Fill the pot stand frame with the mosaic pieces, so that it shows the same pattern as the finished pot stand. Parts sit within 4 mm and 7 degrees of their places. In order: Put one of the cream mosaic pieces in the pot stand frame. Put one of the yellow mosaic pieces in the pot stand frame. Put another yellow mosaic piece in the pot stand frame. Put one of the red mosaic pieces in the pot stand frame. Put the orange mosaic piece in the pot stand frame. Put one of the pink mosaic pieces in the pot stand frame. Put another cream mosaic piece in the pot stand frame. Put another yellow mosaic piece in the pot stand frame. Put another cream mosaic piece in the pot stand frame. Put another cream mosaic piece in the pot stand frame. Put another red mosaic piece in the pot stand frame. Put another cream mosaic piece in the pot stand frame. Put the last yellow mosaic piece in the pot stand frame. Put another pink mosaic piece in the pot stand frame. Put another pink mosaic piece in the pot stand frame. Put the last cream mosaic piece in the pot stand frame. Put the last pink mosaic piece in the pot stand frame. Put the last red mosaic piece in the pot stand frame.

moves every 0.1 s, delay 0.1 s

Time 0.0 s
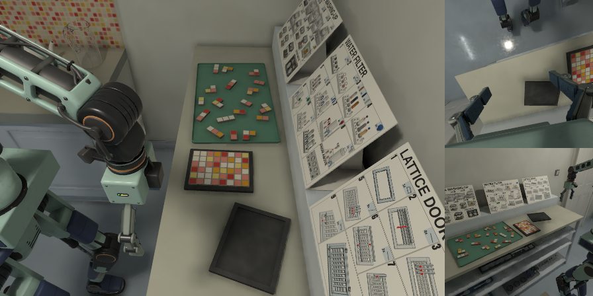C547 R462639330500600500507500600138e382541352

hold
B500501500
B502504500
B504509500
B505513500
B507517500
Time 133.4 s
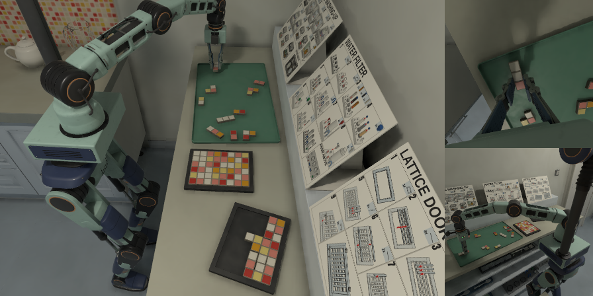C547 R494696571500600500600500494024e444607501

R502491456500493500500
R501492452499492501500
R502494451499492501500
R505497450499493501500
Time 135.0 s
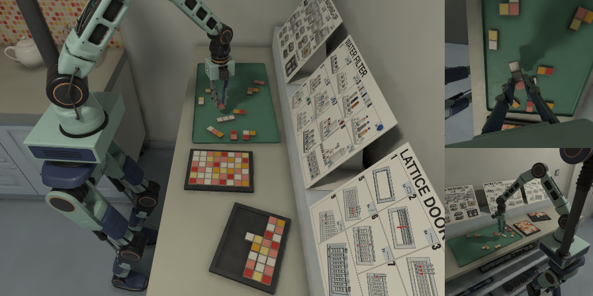C547 R499688485500600500592500539024e446558448

R504500450499492500500
R504500450499493500500e499495472
R503499450499493500500
R502498450500493500500
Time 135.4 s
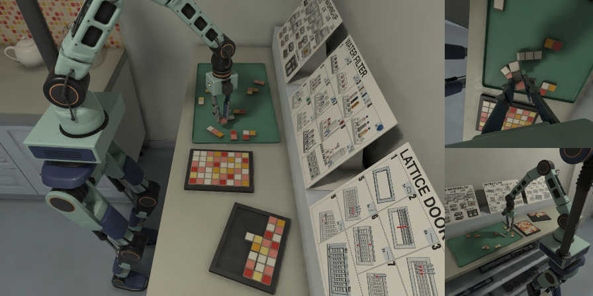C547 R501688466500600500588500548024e445556438

R502500453500493500500
R503501453499493501500
R503501452499492501500
R503501452500492500500
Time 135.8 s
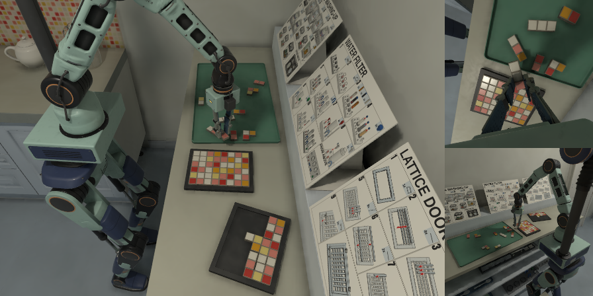C547 R502688442499600499581501559024e444554425

R504501452500493499500
R505501452499493500500
R504501452499493500500
R502501451500493500500e498504473
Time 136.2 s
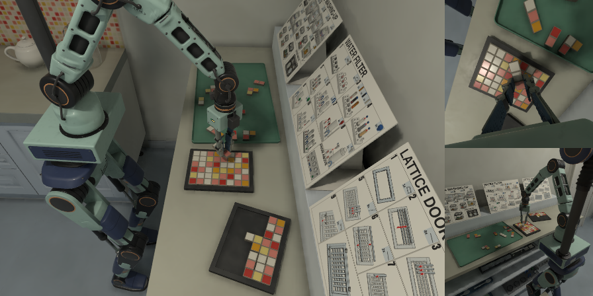C547 R504688420500600499573501568024e443555415

R502501451500492500500
R504501451499492500500
R504501451499493500500
R505502450500493500500
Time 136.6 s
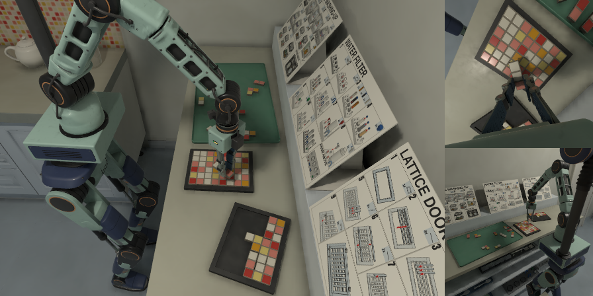C547 R505689399500600499565501576024e442558403

R506503450500493500500
R506504451499493500500
R505503452499492499500e498514473
R504502452499492499500
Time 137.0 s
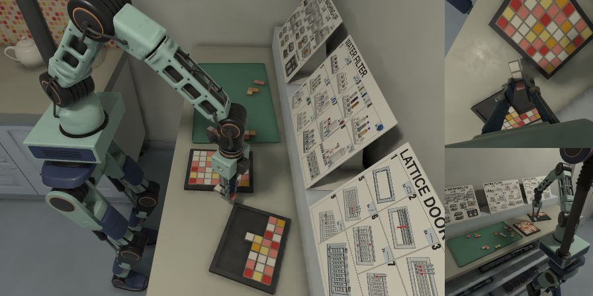C547 R507690377499600499556501583024e442564392

R504502450500493500500
R505503450500493500500
R504506450499493500500
R504507451499493499500
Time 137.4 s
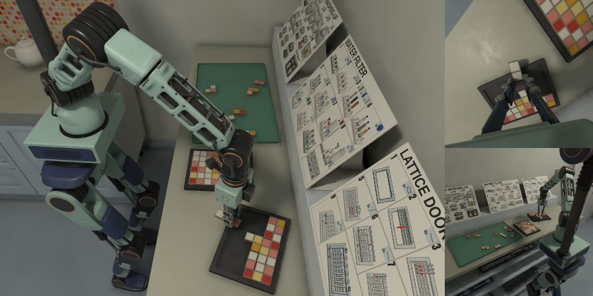C547 R509691359499600500548500588024e442570383

R503507456499493499500
R502507460499493500500
R502507467499495500500
R502508475500497500500
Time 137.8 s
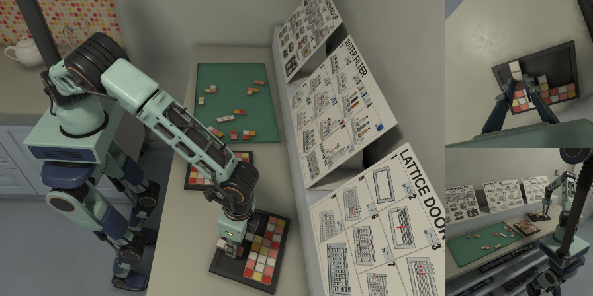C547 R510694339500600500538501593024e443580374

R500507483499498499500
R500506491499499499500
R500502497
R500501499
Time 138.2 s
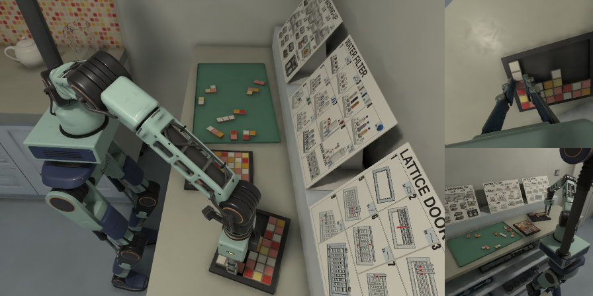C547 R510697331500600499535501594024e443585370

hold
hold
hold
R500501500501499500500
R500502500
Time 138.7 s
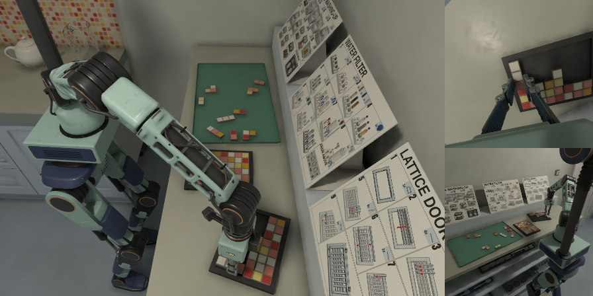C547 R510698331500600499535501594024e443585370

R500503500500500500500
R500502500
R500502500
R499502500
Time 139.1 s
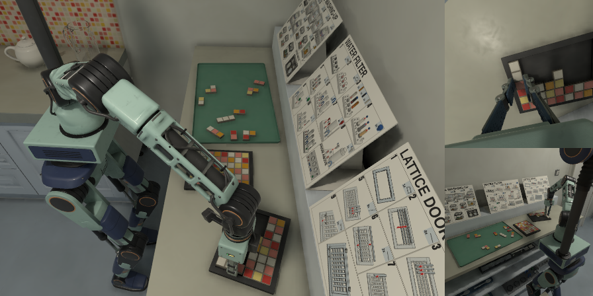C547 R510699331500600499534500594024e444586370

R499502500
hold
hold
R501500500
hold
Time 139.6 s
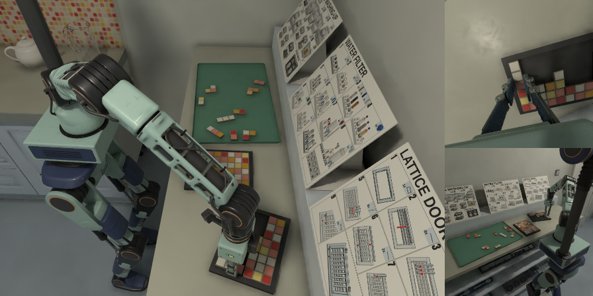C547 R510699331500600499534501594024e444586370

R501500500
hold
R500499499
hold
hold
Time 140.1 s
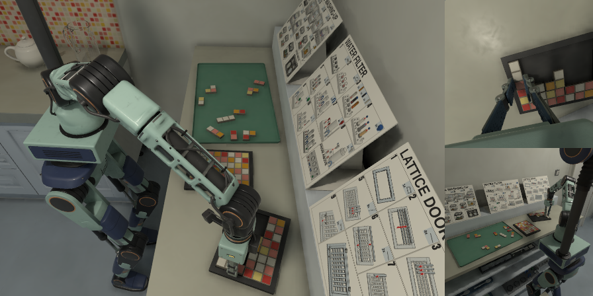C547 R510699330500600499534501594024e444586370

hold
R501500500
R501500499
R501501499
hold
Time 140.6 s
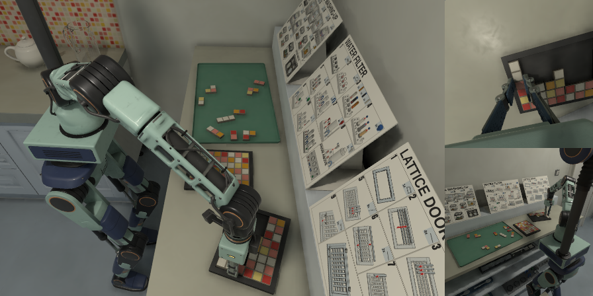C547 R510699330500600499534501594024e444587370

R500502500
R500502500
R500503500
R500502500
